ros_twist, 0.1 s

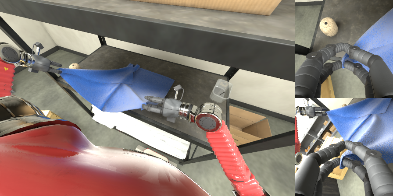R 311 135 1060, 7 94 -32, 66 -28 -70, 0, tips 18 -2 147, 18 6 149, -18 4 144, -18 -13 148. L 315 710 1054, 58 27 -77, 15 -96 -22, 0, tips 18 4 146, 18 -5 148, -18 -9 144, -18 7 144. Head 25 54. Camera 85 30 1437, 53 24 -81, 42 -91 0

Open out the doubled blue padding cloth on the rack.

right_twist: {linear: {x: -0.069, y: 0.005, z: 0.112}, angular: {x: 0.52, y: -0.31, z: 0.07}}
right_gripper: {position: 0.000}
right_thumb: {thumb_x: 0.000, thumb_y: 0.000, thumb_z: 0.000}
right_index: {index_x: 0.000, index_y: 0.000, index_z: 0.000}
right_middle: {middle_x: 0.000, middle_y: 0.000, middle_z: 0.000}
right_ring: {ring_x: 0.000, ring_y: 0.000, ring_z: 0.000}
left_twist: {linear: {x: -0.089, y: 0.137, z: 0.115}, angular: {x: 0.11, y: -0.20, z: 0.09}}
left_gripper: {position: 0.000}
left_thumb: {thumb_x: 0.000, thumb_y: 0.000, thumb_z: 0.000}
left_index: {index_x: 0.000, index_y: 0.000, index_z: 0.000}
left_middle: {middle_x: 0.000, middle_y: 0.000, middle_z: 0.000}
left_ring: {ring_x: 0.000, ring_y: 0.000, ring_z: 0.000}
head: {pan: 0.00, tilt: 0.00}
